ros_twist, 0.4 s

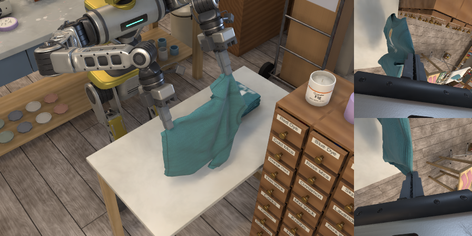R 597 -212 363, 44 1 -90, 90 3 44, 2. L 590 12 437, 48 2 -88, 88 3 48, 3. Base. Camera 1237 -656 1139, -58 43 -70, 62 79 -2

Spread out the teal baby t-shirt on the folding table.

right_twist: {linear: {x: -0.057, y: -0.001, z: -0.047}, angular: {x: 0.00, y: 0.00, z: 0.00}}
right_gripper: {position: 0.000}
left_twist: {linear: {x: -0.067, y: 0.004, z: -0.049}, angular: {x: 0.00, y: 0.00, z: 0.00}}
left_gripper: {position: 0.000}
cmd_vel: {linear: {x: 0.000, y: 0.000}, angular: {z: 0.000}}
